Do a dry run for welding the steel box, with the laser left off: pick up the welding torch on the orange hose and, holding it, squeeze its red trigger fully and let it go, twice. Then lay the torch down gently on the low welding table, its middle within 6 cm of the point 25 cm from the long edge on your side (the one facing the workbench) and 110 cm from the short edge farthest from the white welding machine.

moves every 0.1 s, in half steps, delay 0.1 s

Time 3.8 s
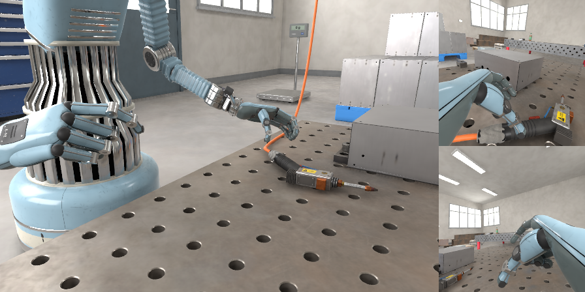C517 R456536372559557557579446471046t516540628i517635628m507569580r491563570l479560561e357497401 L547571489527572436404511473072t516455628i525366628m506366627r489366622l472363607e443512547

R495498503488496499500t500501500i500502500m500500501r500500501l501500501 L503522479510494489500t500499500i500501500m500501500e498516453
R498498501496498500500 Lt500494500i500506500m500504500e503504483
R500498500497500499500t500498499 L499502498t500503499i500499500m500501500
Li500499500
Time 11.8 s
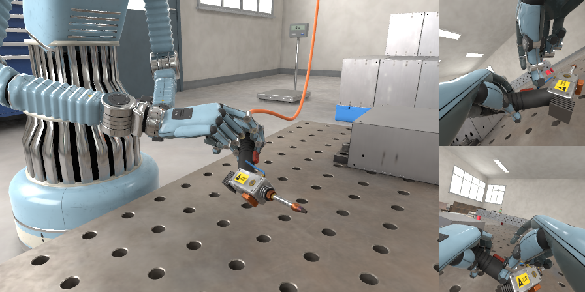C517 R506550415548579537588458476041t516544628i516634627m507569582r490563572l479560563e380508407 L514562432549583473420555522027t517430627i525384629m507389627r489393622l473385606e454517522

hold
hold
hold
hold
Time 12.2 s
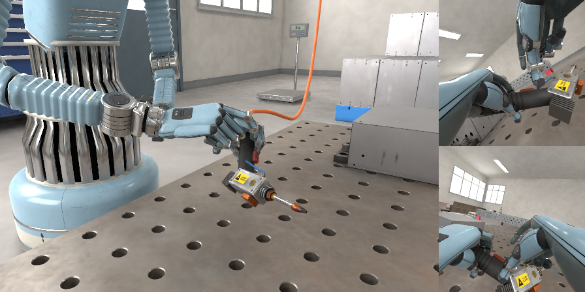C517 R506550415548579537588458476041t516544628i516634627m507569582r490563572l479560563e380508407 L514562432549583473420555522027t517430627i525384629m507389627r489393622l473385606e454517522

hold
R510516507498500501500t500501500i500498500
R521532512496500502500t500505501i500493501m500499497r500500498l501500498
R524536518t500503500i500496500m500499499r500501500l501500500
R521534517497500499500t500509500i501489500m500499496r500500497l501500497
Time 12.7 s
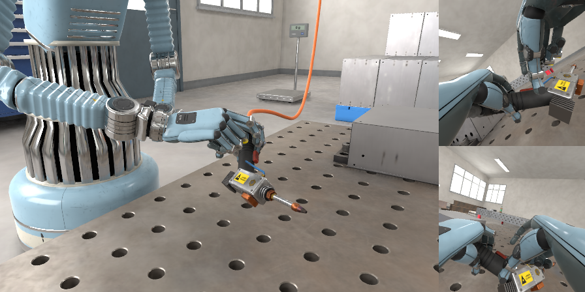C517 R509555417547580536588458477036t517547628i516630628m507569581r490563571l479560562e385511413 L514562432549583473420555522027t517430627i525384629m507389627r489393622l473385606e454517522

R518530516t499501500i500498500m500500501r500500501l501500501
R516526515t499507500i500490500m500499498r500500498l501500498
R509514509t499499500i499504500m500499502r500500502l501500502
hold
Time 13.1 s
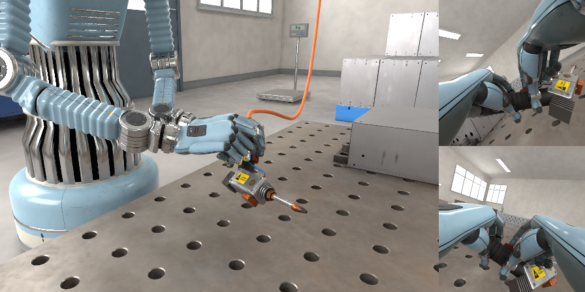C517 R513561420548580536588458477028t516551628i517622628m507570580r491563570l479560561e390514420 L514562432549583473420555522027t517430627i525385629m507389627r489393622l473385606e454517522

R498500501i500507500
Rt500505500i500494500
Rt500511499i500489499
Rt500511499i500489500
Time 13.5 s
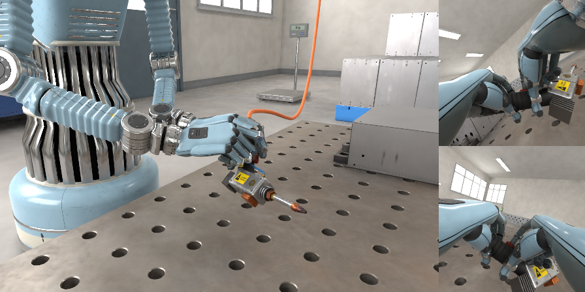C517 R513562420548580536588458477028t517552628i516624628m507569582r491563572l479560563e390514420 L514562432549583473420555522027t517430627i525385629m507389627r489393622l473385606e454517522

Ri500500499
Rt499500501i501495500m501499498r500500498l501500499
Rt499507500i502485498m501499496r500500496l501500497
Rt500515499i503473496l501500496
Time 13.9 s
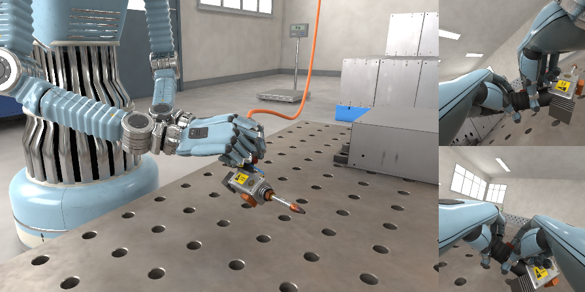C517 R513562420548580536588458477019t517559628i516620627m507569582r491563571l479560562e390514420 L514562432549583473420555522027t517431627i525385629m507389627r489393622l473384606e454517522

Rt500517498i503476496m500499496r500500496l501500496
Rt500522496i503473494r500500496l501500496
Rt500521496i503475494r500500496
Rt500520497i503475495m501499496r499500496l501500497
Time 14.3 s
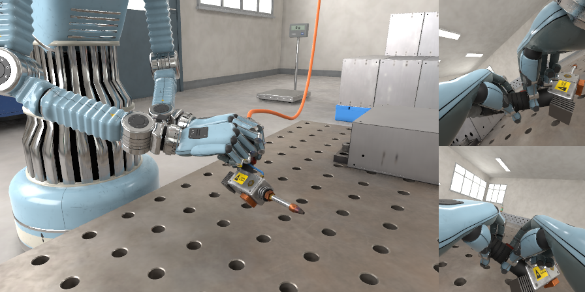C517 R513562420548580536588458477014t517561628i516615627m507569581r491562566l480561557e390514420 L514562432549583473420555522027t516431627i525385629m507389627r489393622l473384606e454517522

Rt500517498i503477496m501499496r499500496l500500497
Rt500515498i503479496r499500496l500500497
Rt500511499i502484498m500499497r500500498
Rt500504500i501495500m500500499r500500501l501500501
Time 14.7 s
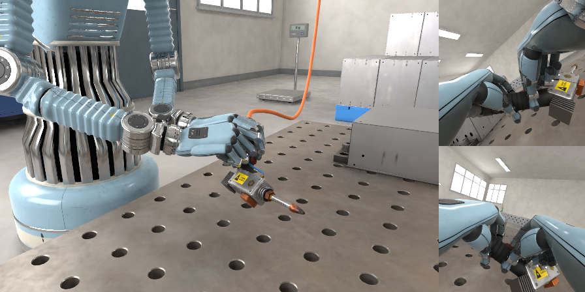C517 R513562420548580536588458477014t517561628i517616627m507569580r491562561l479561553e390514420 L514562432549583473420555522027t516431627i525385629m507389627r489393622l473384606e454517522

Rt500499500i500501500m500500499r500500502
Rt500497500i500503500m501500500
Rt500495501i500504500m500500499 Li498519494r500499500l501502500
Rt499489500i500509500m500501500r500501504l501499503
Rt498491500i500508500m500501500r500501505l501498504
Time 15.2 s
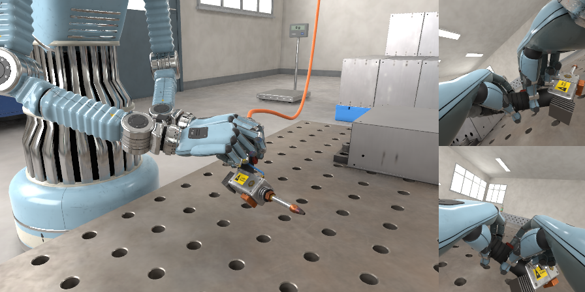C517 R513562420548580536588458477024t518556629i516624628m506568581r491562564l479560556e390514420 L514562432549583473420555522027t516431627i525385629m507389627r489392622l473384606e454517522

Rt498495499r500501505l501499504 Lr500501500l500502500
Rt499505499i500494500m501500501r499501506l501501505
Rt499511499i500488500
Rt500512499i500488500
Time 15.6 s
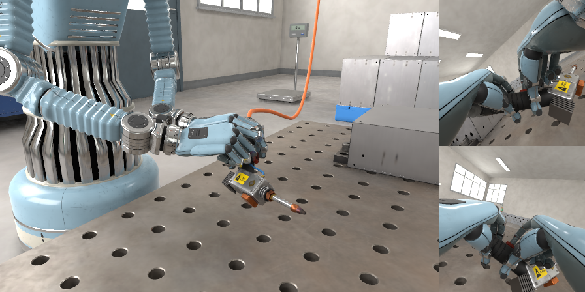C517 R513562420548580536588458477024t517556628i516623628m507569582r490563571l480560562e390514420 L514562432549583473420555522027t516431627i525385629m507389627r489393622l473384606e454517522

Rt499501500i500499500m500499500r500501500
Rt499505500i501493499m500499497r500500497l500500498
Rt499512499i502482497m500499496r500500496l501500496
Rt500519498i503474496m500499496r500500496
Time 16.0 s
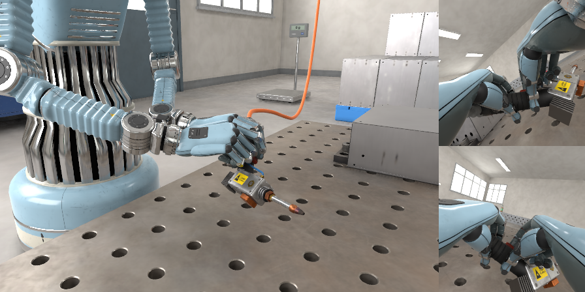C517 R513562420548580536588458477016t517561628i517617627m507570581r490563569l479561561e390514420 L514562432549583473420555522027t516431627i525385628m507389627r489393622l473384606e454517522

Ri503479497m500499496r500500496l501500496
Rt500522496i503476495r500500496l501500497
Rt500520497i502477496m501499496r500500496l501500497
Rt500518497i502478496m501499496r500500496l500500497
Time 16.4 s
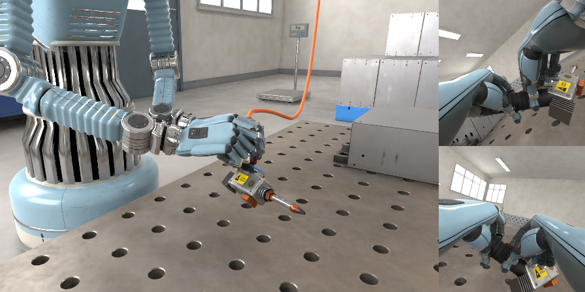C517 R513562420548580536588458477014t517563628i517617627m507570580r491563565l480561556e390514420 L514562432550583473420555522027t516431627i525385628m507389627r489393622l473384606e454517522

Rt500517497i502479497r499500496l500500497
Rt500516497i502480497r499500496l500500497
R500498500t500515498i502481497l500501497
R500496500t500514498i502482497m500499496r500501497
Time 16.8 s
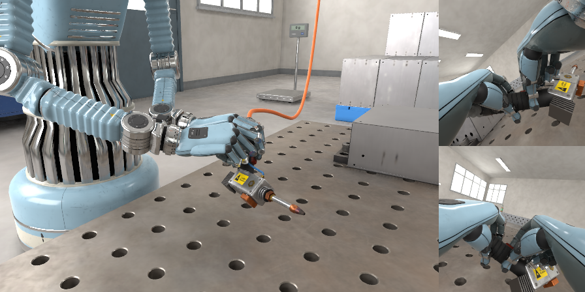C517 R513562420548580536588458477014t517562627i516617627m507570579r490562560l479561553e390514420 L514562432549583473420555522027t516431627i525385628m507389627r489393622l473384606e454517522

Rt500513499i502484498l500501498
Rt500512499i502485498r500502498
Rt500511499i502486499m501499496
Ri502486498r499502499
Rt500506499i501493499m500500498r499500500
Rt499500500i499500500m499500500r500499501
Rt500498500i500502500m500501500
Rt500496501i500504500m501500500
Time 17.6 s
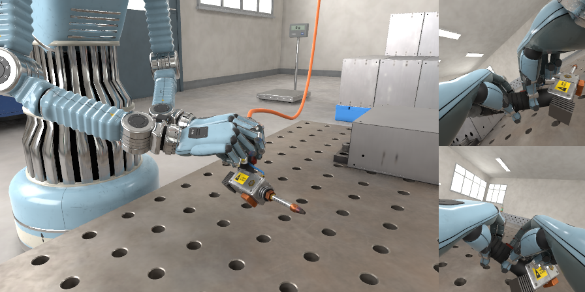C517 R513561420548580536588458477016t517561627i516618627m506569578r490563558l478562551e390514420 L514562432549583473420555522027t516431627i525385628m507389627r489393622l473384606e454517522

Rt500490501i500509500m501500501r500500502l500500502
Rt499488501i500510500m501500502l502497505
Rt498491500i500507500r500499508l501499507
Rt498497500i500501500r500500506l501500504
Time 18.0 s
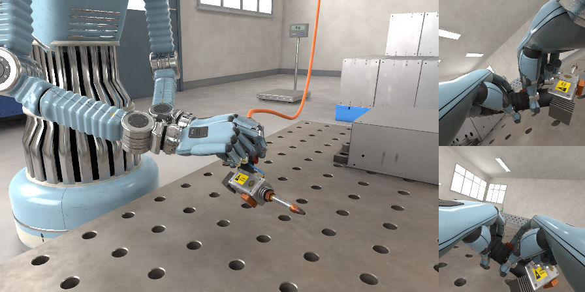C517 R513561420548580536588458477031t518551628i516629628m507568580r491563560l479560554e390514420 L514562432549583473420555522027t516431627i525385628m507389627r489393622l473384606e454517522

R490486493t499498499i500501500m500500501r500500504l501500502
R476460482r500500503l501500502
R459444468500498500500t499496500i500504500
R442442456499496498500t499496500r500500503l500501503
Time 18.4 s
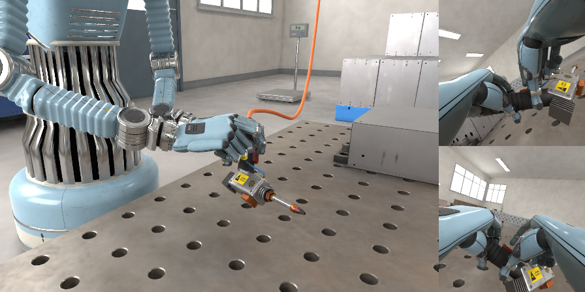C517 R509556417548580536588458477034t517549628i516630628m507568581r491562567l479560559e383510411 L515562432550583473420555522027t516431627i525385628m507389627r489393622l473384606e454517522

R429452447499494494500t499495500i500504500r500500503l501500502 L492496497495500504500
R422466441498492490500l501500502 L481502491492504512500
R420478438498492490500t500496500i500503500r499501502l501500502e440490513 L468508484490506520500
R419482436498492490500r499501502e447490514 L462510480490506527500
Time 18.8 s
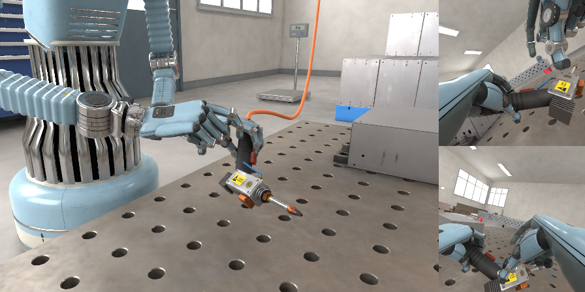C517 R494546405549579536587454482042t516543628i516635628m507568582r491562570l480561561e368505406 L511564430543585471416550522027t516431627i525385628m507389627r489393622l473384606e452517523

R417484435497492488500t500497500i500503500 L459512477489508529500
R417484435497492488500 L459514477488510530500e494500505
R417482435496492491500t500497499i500503500 L458514476488508530500e504500505
R417482435496492491500 L459512477488508530500
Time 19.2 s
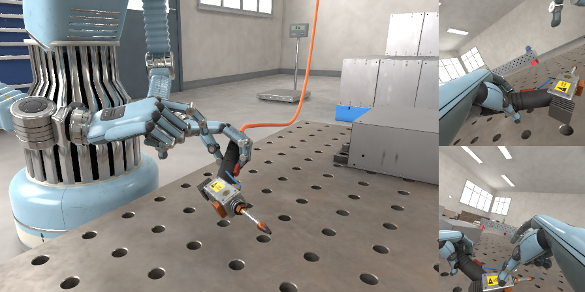C517 R476542391553576537584447489046t516540628i516638628m507568582r490563572l479561563e358501407 L502569425521591463408531525027t516431627i524385628m507389628r489393622l473384606e451517523

R417484435498492490500t500497499i500503500 L459514477488508532500e508500503
R417484435498490490500 L459514477488510532500e522498501
R426486442498492490500t500497500i500503500 L461520478489510529500e519500498
R442488456498494492500 L465528481490508527500e508502494
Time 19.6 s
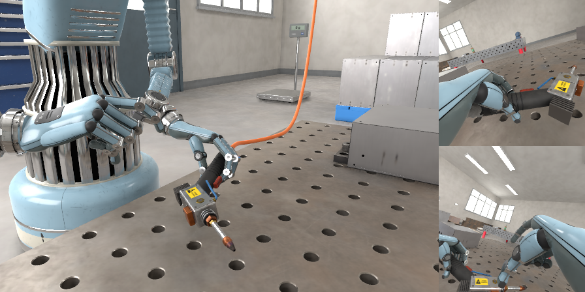C517 R458538377556573539580441496050t516538627i516641628m507568582r490563572l479561563e355496403 L491573419497590457405511529027t516431627i524385628m507389628r489393622l473384606e454516523

R462492471 L473536484491506519500e503502488
R483496488499498498500 L486544493492502511500t501485497i499519493m499505499l499502500e500500485
R496498497 L496544502496502502500e500502485
L501532502499504494500
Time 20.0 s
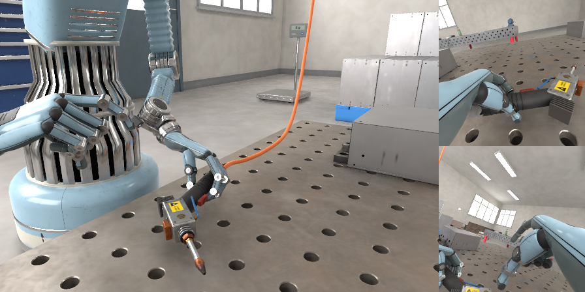C517 R451537372557572540579438498053t516536627i516642628m507568582r490563572l479561563e355495401 L486584416484587454405500532026t516429627i524384628m506389628r489393622l472384606e454517519

L502518499501508488500t501488497l500503500
L504508500503508488500
L505502502503508488500
L504500503503508488500
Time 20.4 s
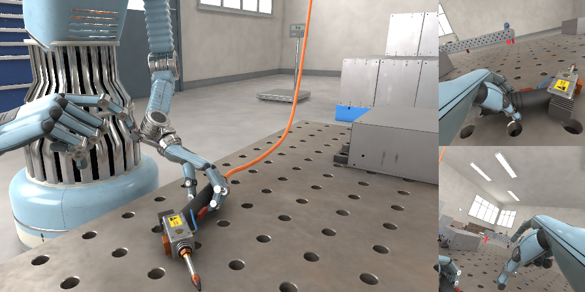C517 R451537372557572540579438498053t516536627i516642628m507568582r490563572l479561563e355495401 L486588416489590457408507538025t517429627i525384628m506390628r489393622l472385606e455517517

L504502503502506490500
hold
L502500504501500497500
hold
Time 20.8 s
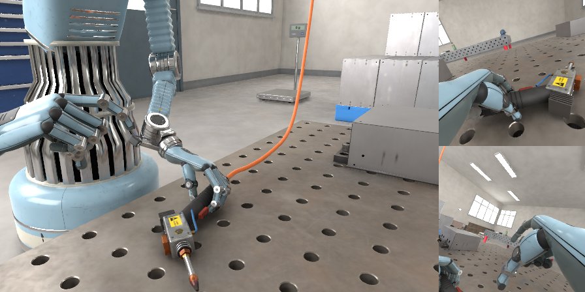C517 R451537372557572539579438498053t516536627i516642628m507568582r490563572l479561563e355495401 L487589416492591459409511541025t517428627i525384627m506390628r489393622l471386606e455517517

hold
Lt499489497r500499500l502503500
L501498502
L501502502503500496500t499493498i499513497m500502499l501502500
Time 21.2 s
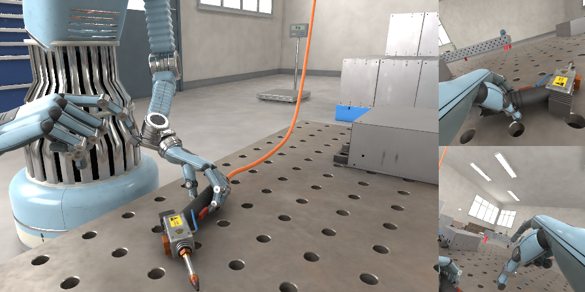C517 R451537372557572539579438498053t516536627i516642628m507568582r490563572l479561563e355495401 L487589416492591459409511541024t517428627i525384627m506390628r489393622l471386607e455517517

Lt500499500i500502500m500501500r500501500l500500499
Lt500502499i500498500m500498500r500499500l500498500
Lt500503499i500497500m500496500r500496500l500496500
Lt500509500i500493500m500490500r500488500l501494499
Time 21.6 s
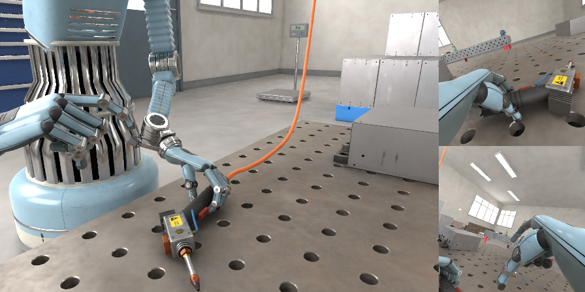C517 R451537372557572540579438498053t516536627i516642628m507568582r490563572l479561563e355495401 L487589416493591460410512541030t517431627i525381628m506389628r489392622l470384607e455517517

Lt500510501i500493500m500490499r500486501l501493499
Lt499510501m501492499r500487501l502494499
Li500502500m501499499r499492500l502497500
L499496498t499510500i500496500m501493500r499487499l501493500
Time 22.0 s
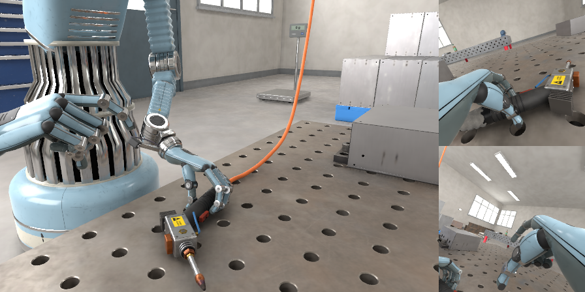C517 R451537372557572540579438498053t516536627i516642628m507568582r490563572l479561563e355495401 L487589416494591460410512541049t517442628i525374628m506378627r489377622l472376606e455517517

L499492498i500497500r500493500
L500482500t500509500i500493500m500490500r500494500l500491500
L500460504498500501500t500506500l500493500
L501442511493502503500t500508500i500493500m500492500r500495500l501496500
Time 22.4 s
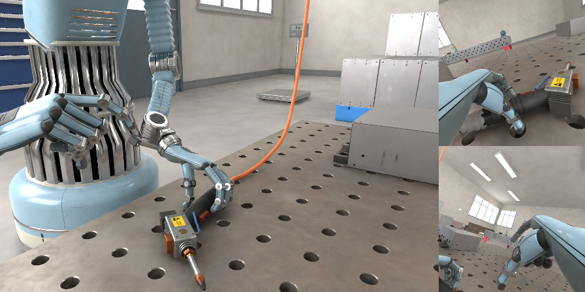C517 R451537372557572540579438498053t516536627i516642628m507568582r490563572l479561563e355495401 L487586416494591460410512541065t516451628i525370628m507370627r488368622l472367606e455517520

L503436525481506507500t500506500l500496500e515494570
L504434538472510506500t500508499i500492500m500493500r500493500l501496501e522488585
L502438543468512508500e516482587
L503444540468510508500t500506499i500495500m500495500r500494500l501496501e509480575
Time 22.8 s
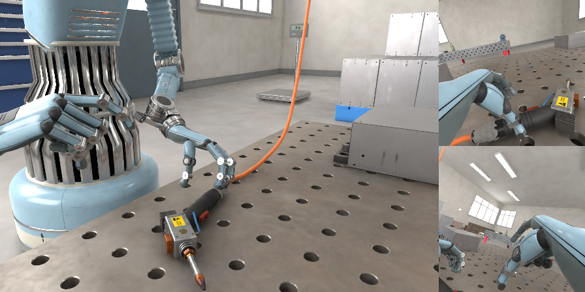C517 R451537372557572540579438498053t516536627i516642628m507568582r490563572l479561563e355495401 L488571422487584447411514544081t516460627i525362628m507362627r488361622l473361607e458514537

L502456532475508507500l500497500
L501470522483506506500l499496500
L501486511490504502500l499496499
hold
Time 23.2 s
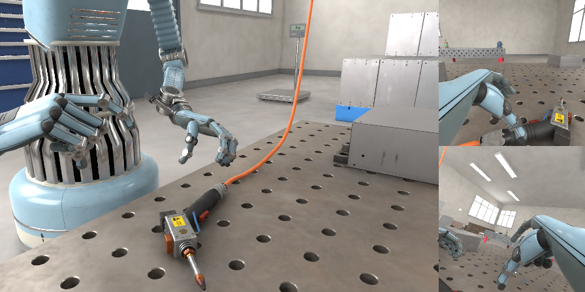C517 R451537372557572540579438498053t516536627i516642628m507568582r490563572l479561563e355495401 L488562427480574435413517546089t516464627i525359628m507358627r488357622l473356607e459511545

hold
L498500501
hold
hold
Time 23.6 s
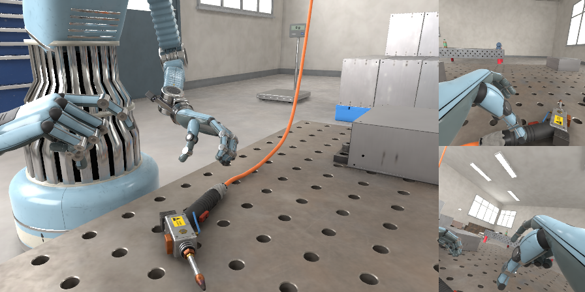C517 R451537372557572539579438498053t516536627i516642628m507568582r490563572l479561563e355495401 L488562428480573435413517546089t516464627i525359628m507358627r488357622l472354606e458511546

hold
hold
hold
hold
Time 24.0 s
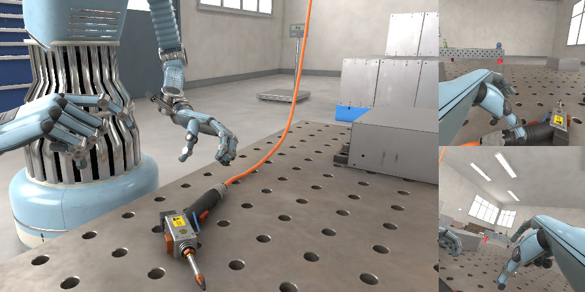C517 R451537372557572539579438498053t516536627i516642628m507568582r490563572l479561563e355495401 L488562428480573435413517546089t516464627i525359628m507358627r488357622l472354606e458511546

hold
hold
hold
hold
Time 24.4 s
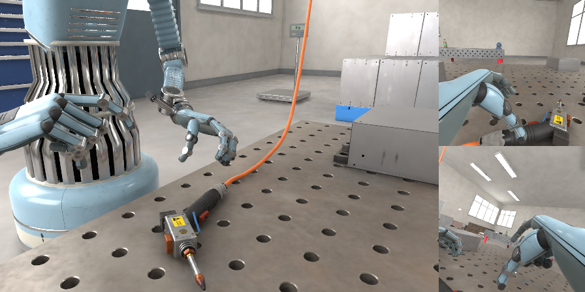C517 R451537372557572539579438498053t516536627i516642628m507568582r490563572l479561563e355495401 L488562428480573435413517546089t516464627i525359628m507358627r488357622l472354606e458511546

hold
hold
hold
hold
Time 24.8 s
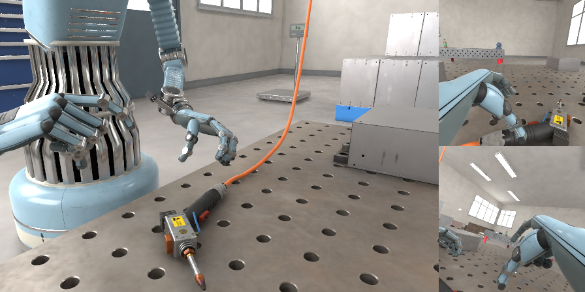C517 R451537372557572539579438498053t516536627i516642628m507568582r490563572l479561563e355495401 L488562428480573435413517546089t516464627i525359628m507358627r488357622l472354606e458511546

done
